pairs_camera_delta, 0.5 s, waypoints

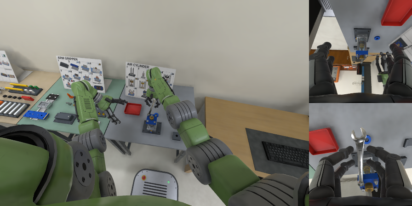R -10 7 832, -3 66 75, 96 23 -16, 28, tips 18 -22 147, 18 22 147, -18 22 147, -18 -22 147. L -217 58 725, 64 53 56, 15 -80 58, 126, tips 18 74 147, 18 -74 147, -18 -74 147, -18 74 147. Base. Camera 823, 0 -59 -81

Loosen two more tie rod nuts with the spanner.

R: position x=+0 y=+1 z=+0 grip=+1 thumb thumb_x=+0 thumb_y=+0 thumb_z=+0 index index_x=+0 index_y=+1 index_z=+0 middle middle_x=+0 middle_y=+0 middle_z=+1 ring ring_x=+0 ring_y=+0 ring_z=+1 | base forward=+0 left=+0 turn_left=+0.0
